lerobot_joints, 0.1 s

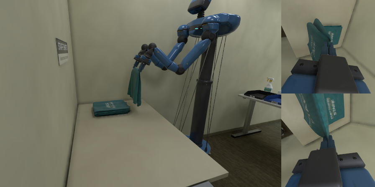R joints -12 31 101 -6 -105 -81, 654 -118 427, 47 0 -88, 88 0 47, 6. L joints -12 31 101 -6 -105 99, 654 113 424, 47 0 -88, 88 0 47, 7. Torso joints 843. Base. Camera 975 1363 571, -25 -93 -27, -97 25 3
{"right_j1.pos": -11.8, "right_j2.pos": 31.3, "right_j3.pos": 101.4, "right_j4.pos": -5.5, "right_j5.pos": -105.2, "right_j6.pos": -81.1, "right_grip.pos": 6, "left_j1.pos": -12.4, "left_j2.pos": 31.3, "left_j3.pos": 100.9, "left_j4.pos": -6.0, "left_j5.pos": -104.8, "left_j6.pos": 99.3, "left_grip.pos": 7, "t1.pos": 843.0, "forward.pos": 0.0, "left.pos": 0.0, "turn_left.pos": 0.0}

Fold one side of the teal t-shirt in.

{"right_j1.pos": -11.9, "right_j2.pos": 31.5, "right_j3.pos": 101.0, "right_j4.pos": -5.7, "right_j5.pos": -104.9, "right_j6.pos": -81.0, "right_grip.pos": 4, "left_j1.pos": -12.2, "left_j2.pos": 31.3, "left_j3.pos": 100.7, "left_j4.pos": -5.9, "left_j5.pos": -104.5, "left_j6.pos": 99.2, "left_grip.pos": 4, "t1.pos": 843.0, "forward.pos": 2.5, "left.pos": 2.4, "turn_left.pos": 0.0}
